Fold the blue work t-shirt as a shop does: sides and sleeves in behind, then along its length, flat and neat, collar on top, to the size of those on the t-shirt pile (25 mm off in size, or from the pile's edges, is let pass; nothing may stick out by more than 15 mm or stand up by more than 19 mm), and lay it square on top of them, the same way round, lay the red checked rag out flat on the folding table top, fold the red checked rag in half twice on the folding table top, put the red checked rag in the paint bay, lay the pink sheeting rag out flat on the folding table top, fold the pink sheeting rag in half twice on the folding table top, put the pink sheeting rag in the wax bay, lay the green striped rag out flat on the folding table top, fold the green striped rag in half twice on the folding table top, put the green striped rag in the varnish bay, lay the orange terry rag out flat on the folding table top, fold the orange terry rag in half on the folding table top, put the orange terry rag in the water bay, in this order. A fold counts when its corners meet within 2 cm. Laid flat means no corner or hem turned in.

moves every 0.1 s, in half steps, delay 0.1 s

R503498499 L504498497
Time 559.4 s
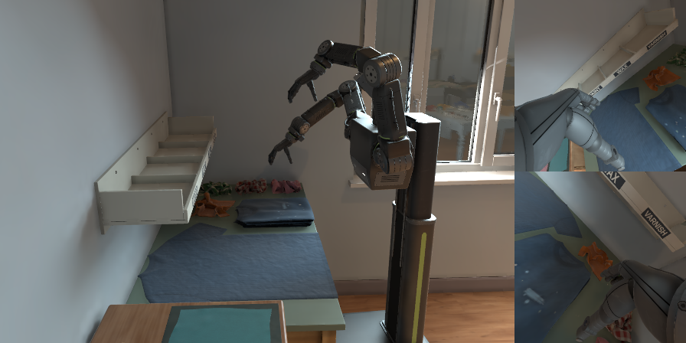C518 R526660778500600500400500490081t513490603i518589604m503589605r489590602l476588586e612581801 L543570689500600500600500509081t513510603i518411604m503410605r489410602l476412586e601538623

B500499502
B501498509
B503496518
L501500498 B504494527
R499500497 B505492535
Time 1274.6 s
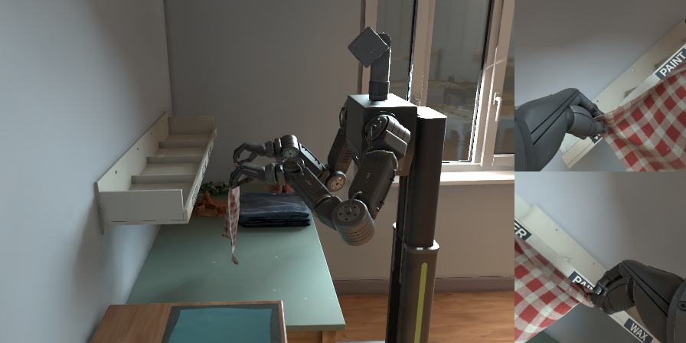C518 R479622657428570500430428499000t515536602i518548604m503547605r490544602l476545592e575653696 L479621594429569512568572488000t510465605i518458606m502457606r490462602l477460591e560623519

hold
hold
hold
hold
hold
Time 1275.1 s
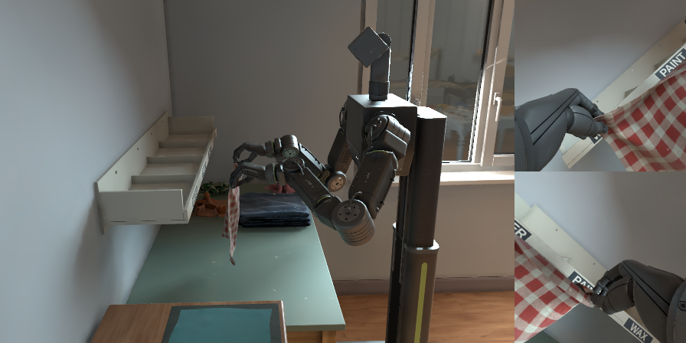C518 R479622657428570500430428499000t515536602i518548604m503547605r490544602l476545592e575653696 L479621594429569512568572488000t510465605i518458606m502457606r490462602l477460591e560623519

hold
hold
hold
hold
hold
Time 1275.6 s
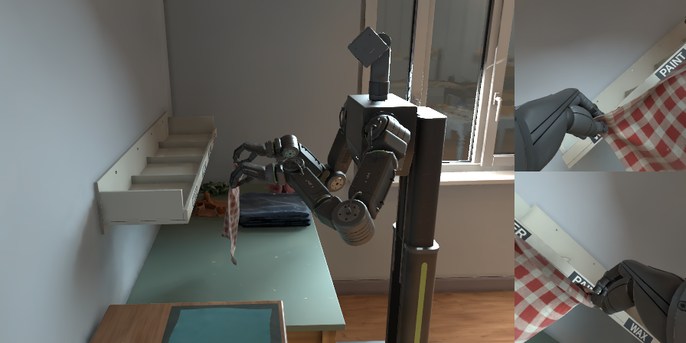C518 R479622657428570500430428499000t515536602i518548604m503547605r490544602l476545592e575653696 L479621594429569512568572488000t510465605i518458606m502457606r490462602l477460591e560623519

hold
hold
hold
hold
hold
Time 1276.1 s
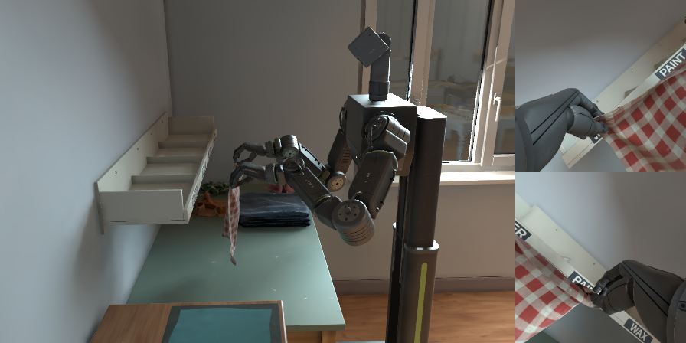C518 R479622657428570500430428499000t515536602i518548604m503547605r490544602l476545592e575653696 L479621594429569512568572488000t510465605i518458606m502457606r490462602l477460591e560623519

hold
hold
R502500501499502497500 L500500500
R500502500498506495500 L498502499
R496504500496510489500 L496506500
R491506500495514487500 L494508499
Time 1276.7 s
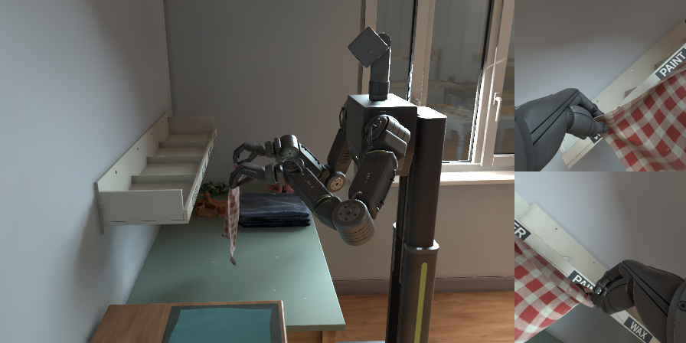C518 R479623657431572502428431503000t515536602i518548604m503547605r490544602l476545592e574653694 L478622594429569512568572488000t510465605i518458606m502457606r490462602l477460591e560623519

R487508499493520481500 L489512499
R485510500493524477500 L487514499
R485510500491526476500 L485516500500502500500
R485512500492526474500 L487516499
R485512500491526476500e472492414 L487516499
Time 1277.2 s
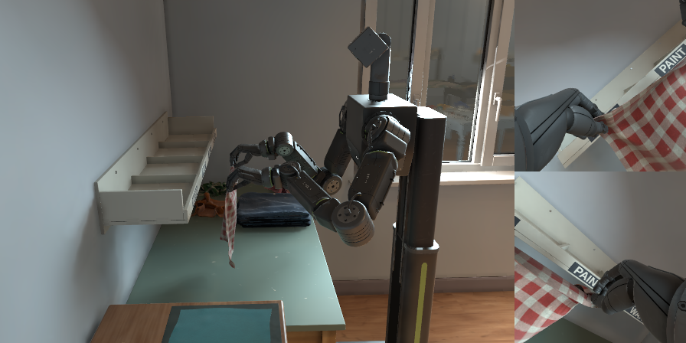C518 R476626657443582507420442517000t515536602i518548604m503547605r490544602l476545592e567652683 L475625593429569513568572487000t510465605i518458606m502457606r490462602l477460591e560624520

R486510498493524477500e485490385 L487516499
R490510498494520480500e495490387 L487516499
Re499490422 L487516499
hold
hold
